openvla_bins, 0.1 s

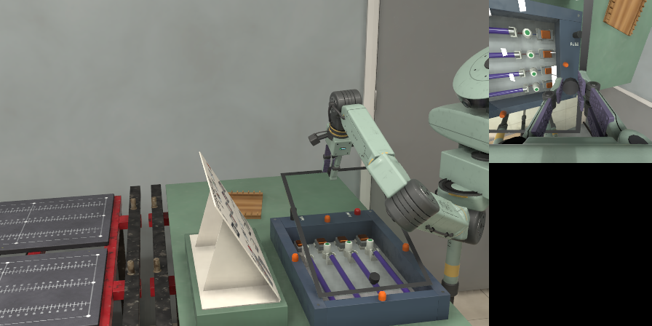R 256 22 1793, -5 74 67, -18 -67 72, 25. Base. Camera 1675, -2 -95 -32

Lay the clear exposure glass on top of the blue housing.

127 140 139 118 128 126 0 128 128 128
